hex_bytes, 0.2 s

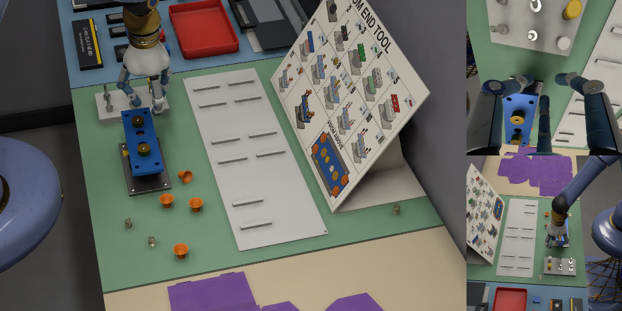R -172 1013 1232, 1 100 0, 100 -1 -10, 39, tips 0 -27 147, 24 14 146, -23 14 146. Base. Camera 1092, 0 69 73, 100 0 0

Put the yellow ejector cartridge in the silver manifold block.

7ED7B97F7800800800B96800800800800800800800800800800800800
